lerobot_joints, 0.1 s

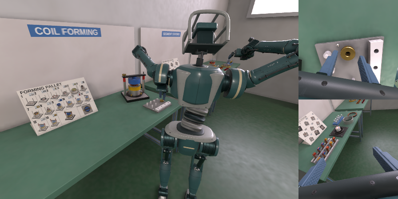R joints 33 138 -4 133 -78 34 48, 402 -321 445, 89 0 -47, 1 -100 0, 110. L joints -53 137 27 126 -86 46 18, 356 239 55, 1 -1 -100, -74 -67 0, 48. Torso joints 365. Base. Camera -817 103 599, 88 20 -43, 23 -97 2
{"right_j1.pos": 33.2, "right_j2.pos": 138.1, "right_j3.pos": -4.1, "right_j4.pos": 133.4, "right_j5.pos": -78.3, "right_j6.pos": 33.8, "right_j7.pos": 48.3, "right_grip.pos": 100, "left_j1.pos": -52.6, "left_j2.pos": 137.4, "left_j3.pos": 26.6, "left_j4.pos": 125.5, "left_j5.pos": -85.6, "left_j6.pos": 45.9, "left_j7.pos": 18.1, "left_grip.pos": 43, "t1.pos": 365.2, "forward.pos": 0.0, "left.pos": 0.0, "turn_left.pos": 0.0}

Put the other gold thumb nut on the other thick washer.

{"right_j1.pos": 33.2, "right_j2.pos": 138.1, "right_j3.pos": -4.1, "right_j4.pos": 133.4, "right_j5.pos": -78.3, "right_j6.pos": 33.8, "right_j7.pos": 48.3, "right_grip.pos": 100, "left_j1.pos": -56.3, "left_j2.pos": 138.8, "left_j3.pos": 26.0, "left_j4.pos": 123.9, "left_j5.pos": -88.3, "left_j6.pos": 43.6, "left_j7.pos": 20.3, "left_grip.pos": 43, "t1.pos": 365.2, "forward.pos": 0.0, "left.pos": 0.0, "turn_left.pos": 0.0}
